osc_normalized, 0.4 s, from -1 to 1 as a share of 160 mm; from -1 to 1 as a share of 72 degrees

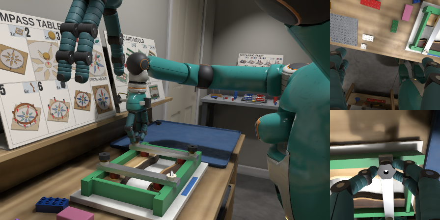R 550 -102 962, 0 1 -100, -18 -98 0, 23, tips 0 -20 145, 12 20 146, -12 20 147. L 470 337 1199, 0 0 -100, 0 -100 0, 126, tips 0 75 145, 12 -74 147, -12 -74 147. Base. Camera 298 702 1218, 19 -96 -19, -98 -20 5

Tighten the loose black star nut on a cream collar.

[-0.003, 0.004, -0.004, 0.000, 0.000, 0.000, 0.53, 0.000, -0.079, 0.018, 0.000, 0.058, 0.008, 0.000, 0.059, 0.008, 0.000, 0.000, 0.000, 0.000, 0.000, 0.000, -1.00, 0.000, 0.000, 0.000, 0.000, 0.000, 0.000, 0.000, 0.000, 0.000, 0.000, 0.000, 0.000]
